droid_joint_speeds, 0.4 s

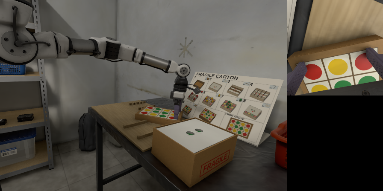R joints -25 96 109 66 77 76 17, 876 -72 53, 0 0 -100, -83 -56 0, 110. Torso joints 600. Base. Camera 300 -546 302, 58 79 -22, 81 -58 6

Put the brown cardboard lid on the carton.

[0.01, -0.01, 0.01, -0.09, -0.02, 0.03, -0.08, 0.00, 0.000, 0.000, 0.000, 0.000]
